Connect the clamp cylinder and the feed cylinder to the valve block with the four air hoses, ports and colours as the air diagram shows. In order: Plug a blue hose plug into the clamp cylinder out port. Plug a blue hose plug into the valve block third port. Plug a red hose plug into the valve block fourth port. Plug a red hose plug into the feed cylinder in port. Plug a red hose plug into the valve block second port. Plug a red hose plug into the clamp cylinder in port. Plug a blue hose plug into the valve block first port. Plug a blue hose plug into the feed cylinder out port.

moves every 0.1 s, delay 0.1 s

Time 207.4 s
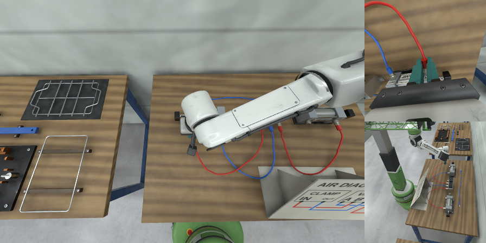C569 R509636285500600500400500498013e589543288 E500569

R499513498
R499509498
hold
hold
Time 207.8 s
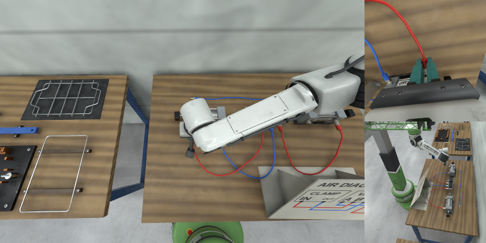C569 R508641285500600500400500499013e587548287 E500569

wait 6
R501501500
R502503500
R504506501
R505508503
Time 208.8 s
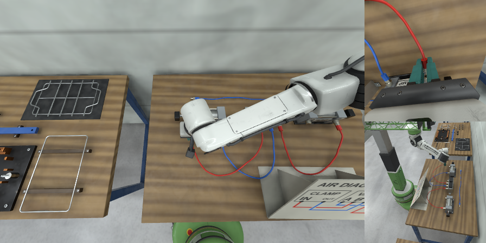C569 R509642285500600500400500499013e587549287 E500569

R506510506
R506510508
R504507510e501498500
R502504510
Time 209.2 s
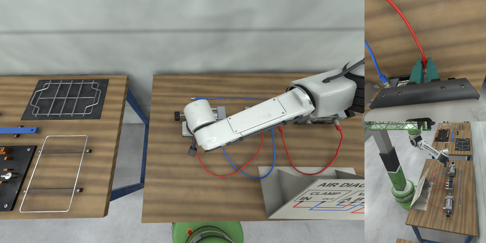C569 R511646287500600500400500499013e589551286 E500569

R501501509
R500500505
hold
hold
